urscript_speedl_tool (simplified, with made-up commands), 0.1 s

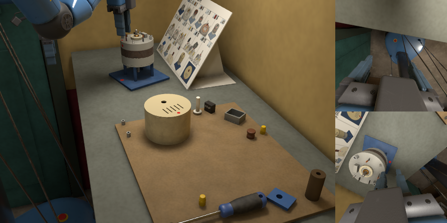R -149 345 1111, 2 100 4, -38 5 -92, 26. L -404 430 1102, 0 100 0, 28 0 -96, 94. Base. Camera 1406, 0 51 86, 100 1 0

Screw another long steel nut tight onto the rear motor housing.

right: speedl(in_tool([0.115, 0.258, 0.040, 0.13, 0.06, -0.76]), a=5)
right: rq_move(184)
left: speedl(in_tool([0.000, 0.000, 0.000, 0.00, 0.00, 0.00]), a=5)
left: rq_move(0)
set_base([0.000, 0.000, 0.00])
